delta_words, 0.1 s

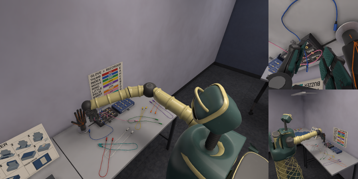R -315 991 962, 6 93 38, -99 1 13, 42. Base. Camera 1152, 2 58 82, 100 -3 0

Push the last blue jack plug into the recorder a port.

R left 9 up 2 near 24 tipaway 8 ccw 5 tipright 1 B500500500
